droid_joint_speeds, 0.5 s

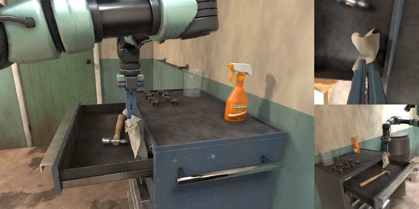R joints -6 99 -97 105 -83 81 20, 282 351 168, 0 0 -100, 100 -1 0, 3. Torso joints 642. Camera 205 -278 405, 24 92 -30, 97 -25 2

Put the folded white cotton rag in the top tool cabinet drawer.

[-0.17, -0.14, -0.21, 0.20, -0.25, -0.17, 0.39, 1.00, 0.000]
